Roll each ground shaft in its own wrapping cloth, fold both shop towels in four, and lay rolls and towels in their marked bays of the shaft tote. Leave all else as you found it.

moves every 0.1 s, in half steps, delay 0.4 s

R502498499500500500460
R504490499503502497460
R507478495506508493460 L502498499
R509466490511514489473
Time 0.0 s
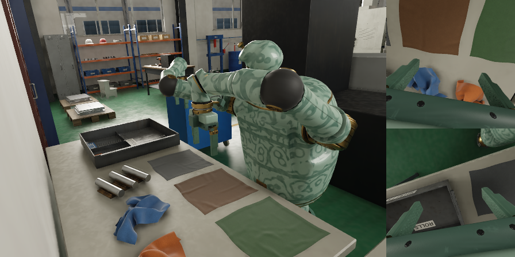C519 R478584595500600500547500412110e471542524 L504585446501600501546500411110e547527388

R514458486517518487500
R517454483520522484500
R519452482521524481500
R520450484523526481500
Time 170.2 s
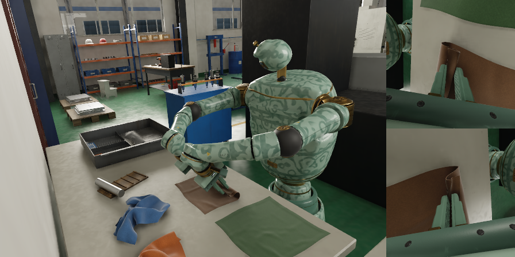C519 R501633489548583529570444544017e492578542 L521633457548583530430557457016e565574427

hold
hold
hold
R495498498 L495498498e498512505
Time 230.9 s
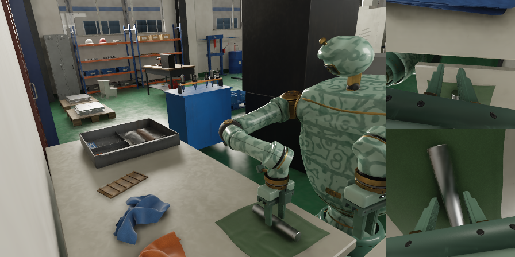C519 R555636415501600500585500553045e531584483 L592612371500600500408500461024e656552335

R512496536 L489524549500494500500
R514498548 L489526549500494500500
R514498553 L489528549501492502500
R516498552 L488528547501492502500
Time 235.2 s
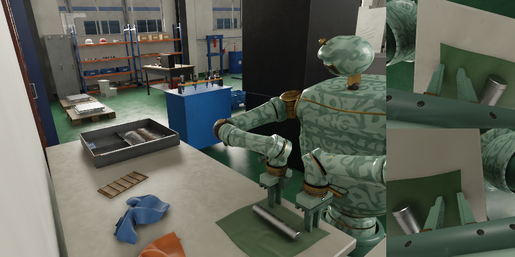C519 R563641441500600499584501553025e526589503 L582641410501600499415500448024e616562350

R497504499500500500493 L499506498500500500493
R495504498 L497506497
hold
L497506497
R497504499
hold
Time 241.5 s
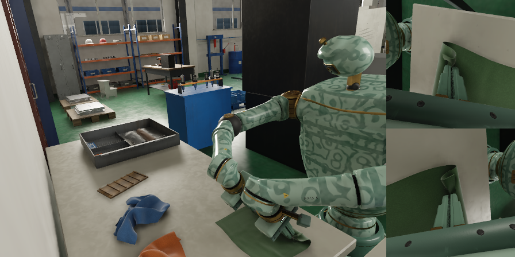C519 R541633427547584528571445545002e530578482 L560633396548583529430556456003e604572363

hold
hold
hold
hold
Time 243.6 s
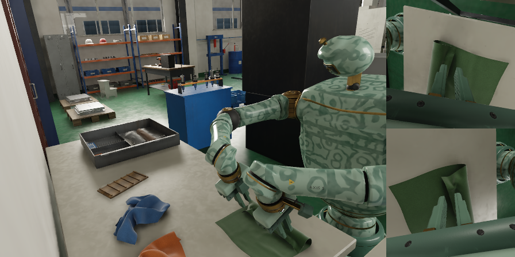C519 R534626425535591521577459549016e529572484 L555626390536591521423541452016e607571359

hold
R498496505499500503540 L503496501498504505540
R492494507498500505540 L505494502497510510540
R487492511497500508540 L508492503494514513540
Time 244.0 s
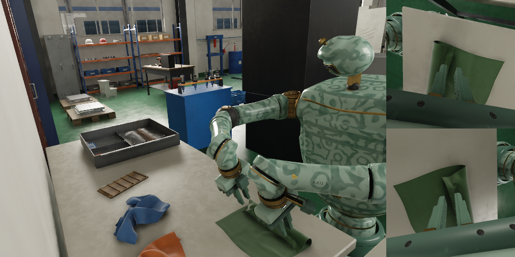C519 R534624426532593520578462550016e528571486 L555624390533592520422539451016e607570358

R486492514497500508523 L508492505493518516540
R482490515495500508500 L508490505492520518540
R480488516493500509500 L507492506493522520540
R480488514493500509500 L507492506492522523540
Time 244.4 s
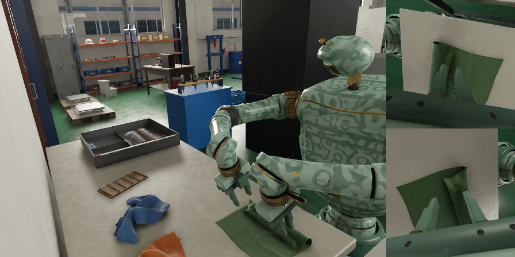C519 R533623427530593519579464550057e528571487 L556623390530594517418534455016e608570357

R480490514495500508500 L507492506491524521518
R481490512495500510500 L507492506493524520500
R483492511495500510500 L505494507493524520500
R482494509495500510500 L503496507491522521500
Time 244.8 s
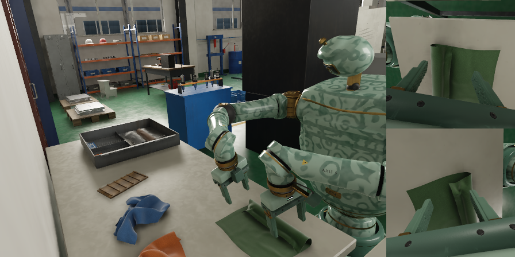C519 R529621430524596515581472551068e526569492 L557622391518598508408520466094e612570354

R484494508495500508500 L503498507490522519500
R485494506494500507500 L503498507487522516500
R485494506496500506500 L503498507484524515500
R484494504496500506500 L502498510482524514500
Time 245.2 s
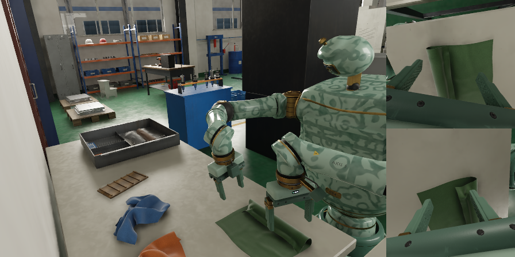C519 R524620432517598511583479552068e525568497 L558620392504600500402504482100e616571351

R482494505496500506500 L502500510482522514500
R482496505498500505500 L501500513482522514500
R484496504498500505500 L499498513482524514500
R484494502498500505500 L499498513481524512500
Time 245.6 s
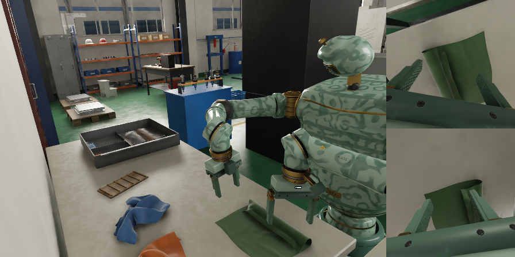C519 R521619433512599508584485553068e524568500 L559620394491599490400491499100e617573350

R484494502496500506500 L499500515481522512500
R485496501496500506500 L498500516482522514500
R485496501496500506500 L496498517482524514500e492516507
R487496501498500505500 L495498515482524514500
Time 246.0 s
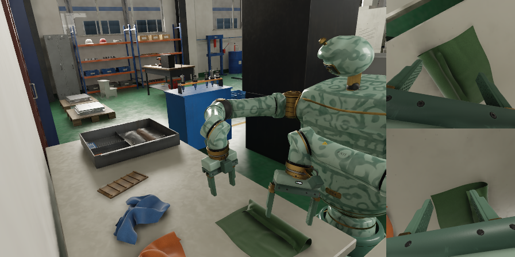C519 R517618434509599506584489553068e524567502 L558620396479596480403482518100e616574350

R488496502498500505500 L494500517482522514500
R490498502496500506500 L494500517482522514500
R492498501496500506500 L495500519482524514500
L494500517481522512500
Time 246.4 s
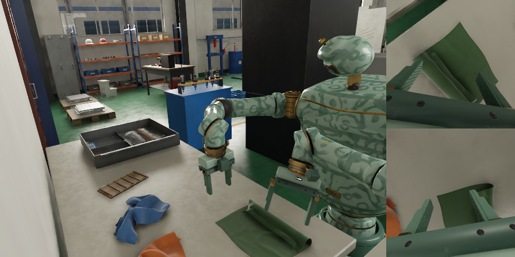C519 R514617434505600503584494553068e524567503 L558620400466590472410477536100e614575352

R498498501497500503500 L493500516478520510500
L491500516476518511500
L492500518474518510500
L493502520473516508500
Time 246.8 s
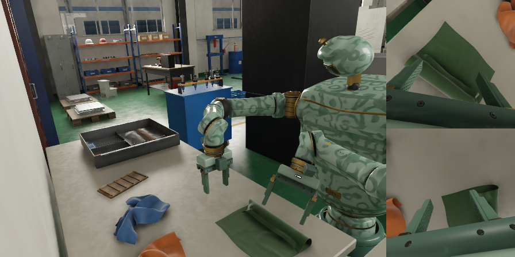C519 R512617434501600501584499554068e524567505 L556620403452582467420474554100e612578354

L493502520473516508500
L491504521473516508500
L491508521473516508500
L492510518473516508500
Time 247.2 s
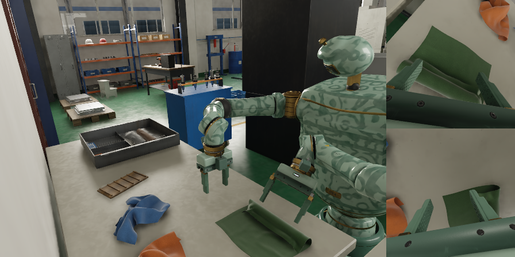C519 R511617434500600500584500554068e523567506 L554621407442571461430480568100e609579358

L494512513475516507500
R502498499 L497512508477514507500
L497514503481510507500
L498518501487506509500
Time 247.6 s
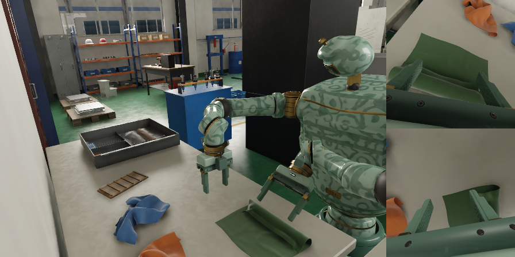C519 R511617434500600500584500554068e523567506 L552622411433559455439491579100e604579364

L500520500491502510500
L500512500
hold
hold
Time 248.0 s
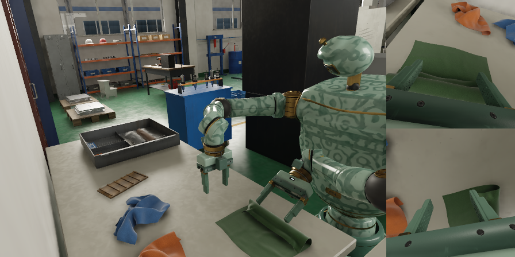C519 R511617434500600500584500554068e523567506 L551625412426548453446500584100e601581367

L503500501
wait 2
L503502501
L503506501
L505508502
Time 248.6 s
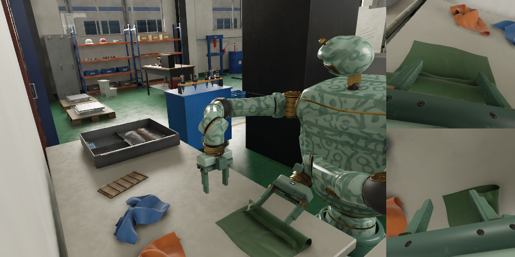C519 R511617434500600500584500554068e523567506 L551628412424544452447501585100e601584369

L505508502
L505506502
L503504501
L503502503
L503502503
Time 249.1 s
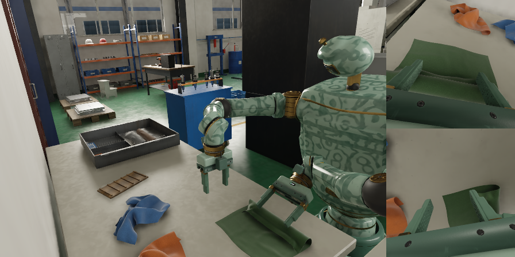C519 R511617434500600500584500554068e523567506 L552629412424544452447501585100e601585369

L503502501
L503504501
L503504501
hold
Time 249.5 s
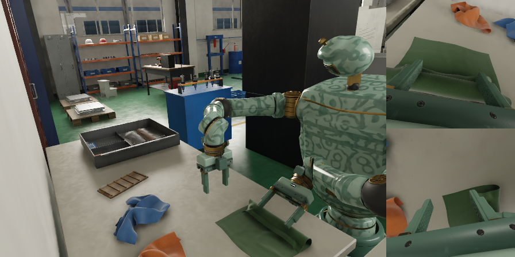C519 R511617434500600500584500554068e523567506 L552630413424544452447501585100e601586369

L503502501
L503504503
L500498500
L500498500
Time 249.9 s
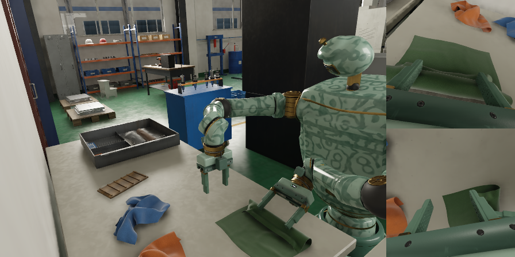C519 R511617434500600500584500554068e523567506 L553631413424544452447501585100e601587369

hold
L503500501
hold
hold
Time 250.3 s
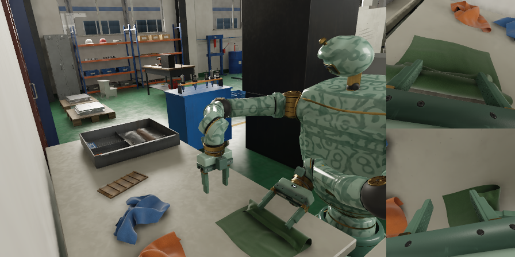C519 R512617434500600500584500554068e523567506 L553631413424544452447501585100e601587370

hold
hold
hold
L497502497
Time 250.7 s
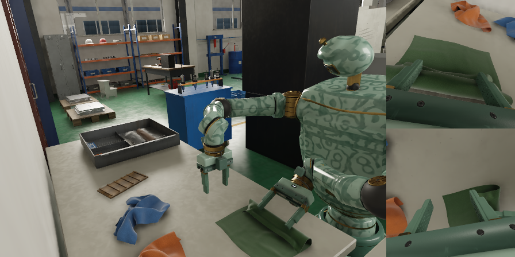C519 R512617434500600500584500554068e523567506 L553631413424544452447501585100e601587369

L489506494
L483508489
L482510488
L484510487
L485512489
L483512489
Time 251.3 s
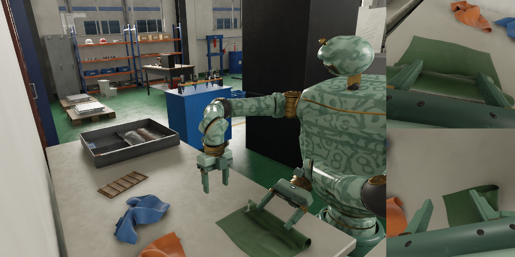C519 R512617434500600500584500554068e523567506 L551632412424544452447501585100e601586369

L483512489
L482514488
L482514488
L482512488
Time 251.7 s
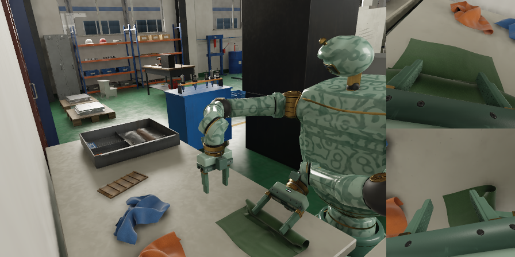C519 R512617434500600500584500554068e523567506 L547633410424544452447500585100e601584368

L482512488
L482514488
L482514488
L482512488
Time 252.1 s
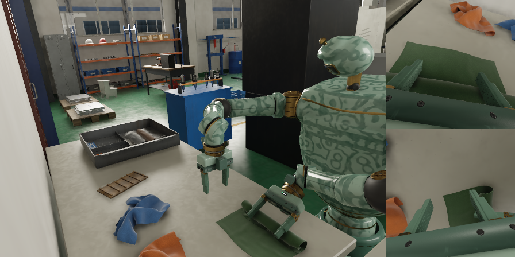C519 R512617434500600500584500554068e523567506 L543634407424544452447501585100e601583368

L482512488
L482512488
L482514486
L482516486
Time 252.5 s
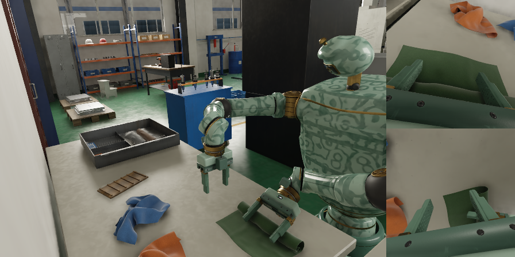C519 R512617434500600500584500554068e523567506 L539635404424544452447501585100e601581368

L482514486
L482514488
L482512488
L488510492
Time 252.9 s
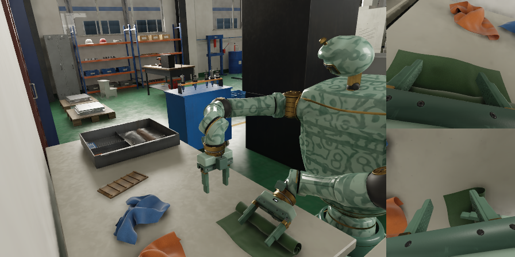C519 R512617434500600500584500554068e523567506 L535636402424544452447500585100e601580367

hold
L500502500
hold
hold
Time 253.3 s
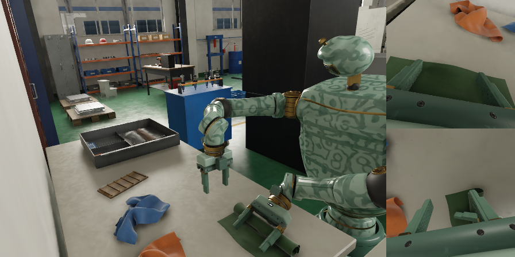C519 R511617434500600500584500554068e523567506 L531638399425545452447501585100e601580367

L500500500500500500500
hold
L500500500498500501500
L500498500
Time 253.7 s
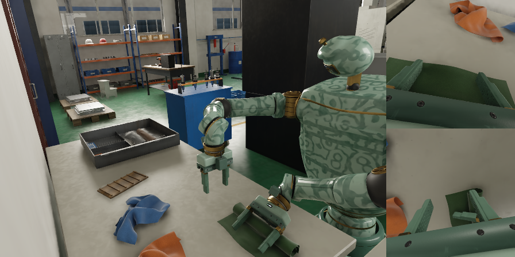C519 R511617434500600500584500554068e523567506 L530638399425545452447500585100e601579367

L497496499
L497496497
L497492497
L499488498
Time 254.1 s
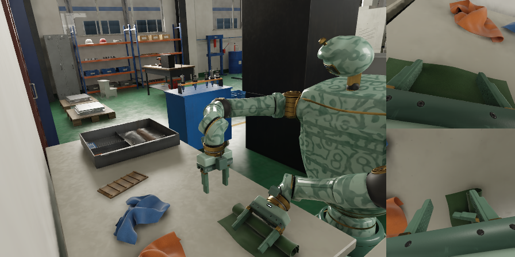C519 R511617434500600500584500554068e523567506 L530638399425545452447501585100e601579367

L503484501
L512480508
L524474517
L535472525
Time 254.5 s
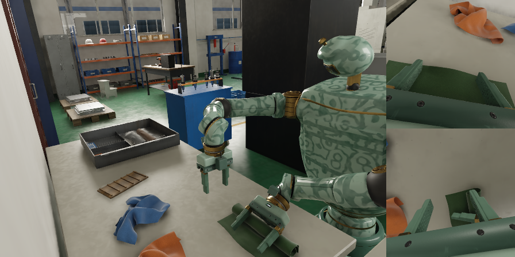C519 R511617434500600500584500554068e523567506 L529637398425545452447501585100e601579367

L542472527
L542478525
L533484519
L520490512
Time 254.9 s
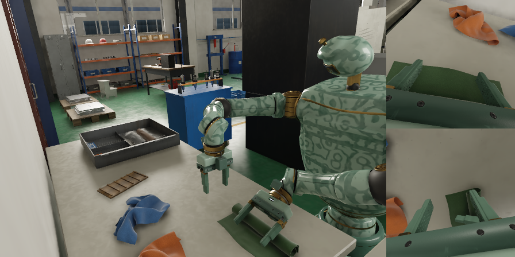C519 R511617434500600500584500554068e523567506 L533632400424545452447501585100e601577366

hold
hold
hold
L503502501
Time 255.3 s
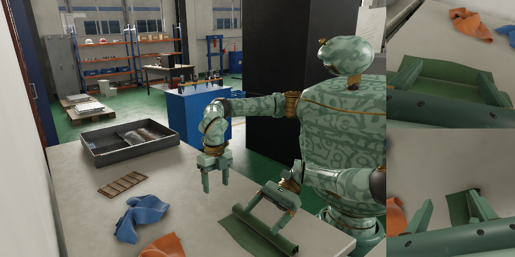C519 R511617434500600500584500554068e523567506 L540628405424545452447501585100e602578366

L503506503
L505508502
L505506502
L505506502
hold
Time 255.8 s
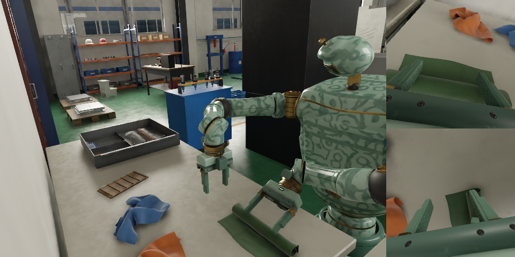C519 R511617434500600500584500554068e523567506 L541628405425545452447501585100e602578366

L503504501
L503504501
L503504501
L503502501
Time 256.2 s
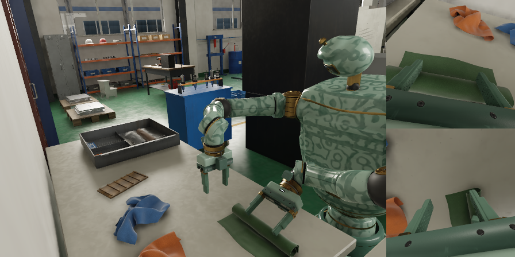C519 R511617434500600500584500554068e523567506 L541630406425545452447501585100e602579366

L503502501
L503504503
L503506503
L500498500
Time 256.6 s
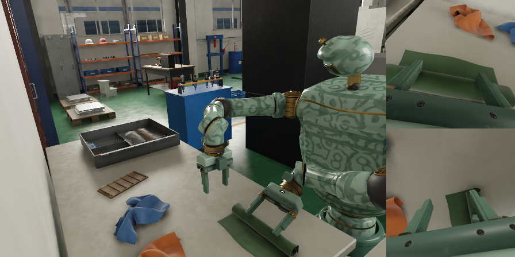C519 R511617434500600500584500554068e523567506 L542631406424545452447501585100e602580367

hold
hold
hold
hold
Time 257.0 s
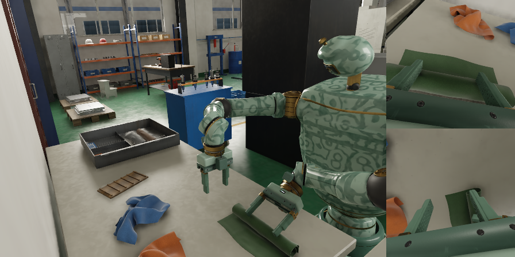C519 R512617434500600500584500554068e523567506 L542631406424544452447501585100e602581367

hold
hold
L503500501
L500502500
L494506496
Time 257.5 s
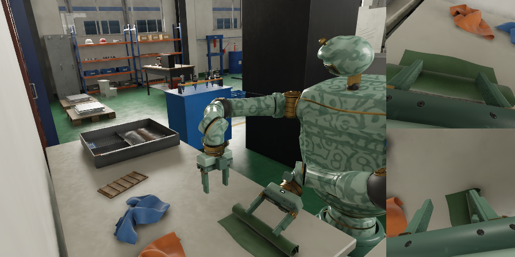C519 R511617434500600500584500554068e523567506 L542631406424545452447501585100e602580367

L488508492
L483510489
L482512488
L482512488
L485512489
